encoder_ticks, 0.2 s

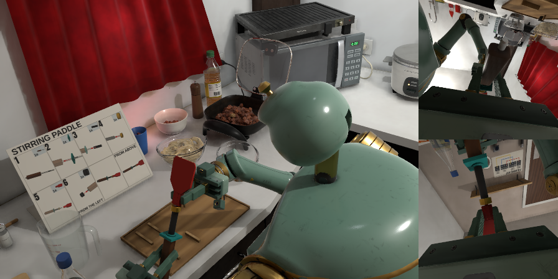R joints 35 26 -35 119 122 -49 -37, 391 29 1193, 1 99 15, -100 1 -1, 21. L joints 15 34 -20 105 -71 75 -104, 392 97 1065, 1 -99 15, 100 1 1, 26. Torso joints 380. Base. Camera -174 564 1801, 56 -65 -51, -79 -61 -8
2446,2341,1652,3397,3437,1485,1622,21,2215,2434,1824,3242,1244,2904,860,26,380,0,0,2048

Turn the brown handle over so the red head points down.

2456,2348,1654,3401,3441,1482,1635,0,2217,2429,1824,3248,1247,2898,868,0,380,0,0,2048
